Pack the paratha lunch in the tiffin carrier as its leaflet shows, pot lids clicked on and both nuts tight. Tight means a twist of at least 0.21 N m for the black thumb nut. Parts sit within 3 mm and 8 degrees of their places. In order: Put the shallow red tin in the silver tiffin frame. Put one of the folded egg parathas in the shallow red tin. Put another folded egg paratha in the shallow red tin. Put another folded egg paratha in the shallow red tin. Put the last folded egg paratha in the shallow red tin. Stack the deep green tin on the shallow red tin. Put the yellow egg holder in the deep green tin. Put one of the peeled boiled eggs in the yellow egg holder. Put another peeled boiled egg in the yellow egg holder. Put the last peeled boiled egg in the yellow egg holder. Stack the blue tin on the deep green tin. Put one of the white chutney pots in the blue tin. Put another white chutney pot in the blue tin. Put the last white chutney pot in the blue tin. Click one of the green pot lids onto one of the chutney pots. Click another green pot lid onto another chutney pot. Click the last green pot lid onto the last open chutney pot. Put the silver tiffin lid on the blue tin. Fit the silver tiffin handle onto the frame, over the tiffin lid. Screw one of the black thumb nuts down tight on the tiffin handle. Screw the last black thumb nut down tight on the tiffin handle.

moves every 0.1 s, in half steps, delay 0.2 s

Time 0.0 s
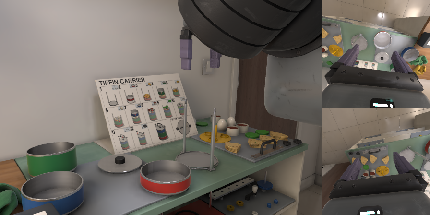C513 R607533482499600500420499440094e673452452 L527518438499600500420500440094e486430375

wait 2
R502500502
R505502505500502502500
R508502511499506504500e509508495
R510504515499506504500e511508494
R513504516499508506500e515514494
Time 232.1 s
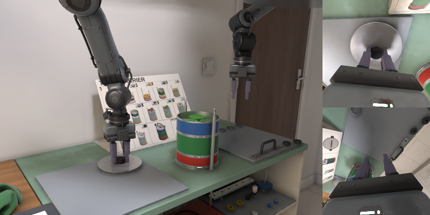C513 R580556526500600500597499477040e633445557 L467599472500600500591500542031e454472427

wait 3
L500488500
L502476500
L500464502
L502454502
L506446499
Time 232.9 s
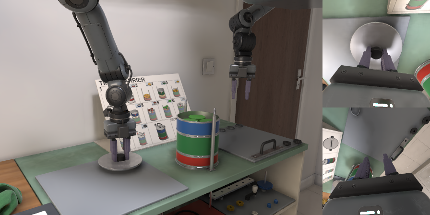C513 R580556526500600500597499477040e633445557 L467594472500600500591500542031e452469425

L510440499500498500500
L518432499
L528426500
L541426502500498500500
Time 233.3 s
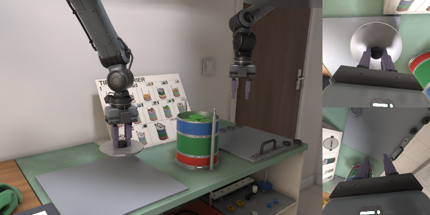C513 R580556526500600500597500477040e633445557 L470581472500600500590500543031e449461421

L551428505500496500500e493466507
L557428506e496466517
L559428505498496498500e501470520
L560428509498496498500e504470526
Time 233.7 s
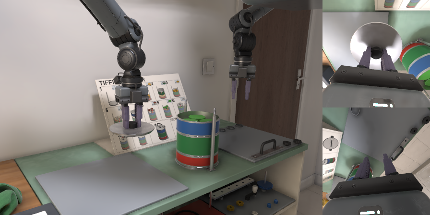C513 R580556526500600499597499477040e634446557 L481565472500600501590500544031e447454422

L562432511500496500500
L570442512
L579454515500498500500
L584472520
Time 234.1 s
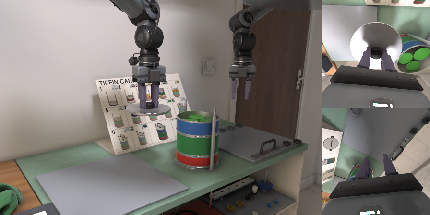C513 R580556526500600499597499477040e634446557 L495550474500600501588500547031e448448429

L586486524
L589494527498500498500e549492586
L587498526e558480589
L578498525e555488575
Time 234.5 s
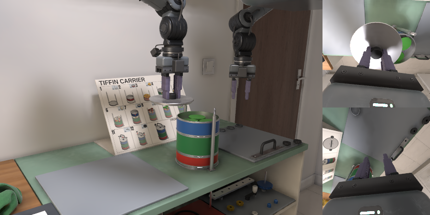C513 R580556526501600500597499477040e634446557 L514545479500600500588500548031e457447446

L570498522e551506557
L557510518e543518542
L543524516
L524532509
